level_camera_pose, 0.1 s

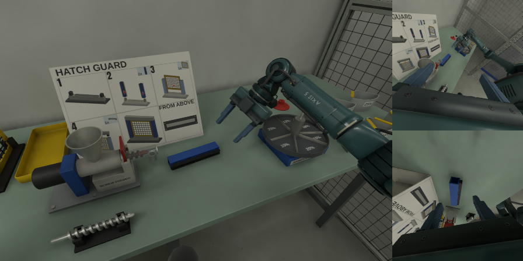R 99 372 448, -58 81 -13, 59 30 -75, 70. L -294 136 186, 77 38 51, 62 -28 -73, 110. Base. Camera 478, 0 64 77, 100 0 0
R525593362442581487559530425070 L427534297577538551562472427110 B500500500

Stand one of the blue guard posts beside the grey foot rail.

R522596363443580482552518417070
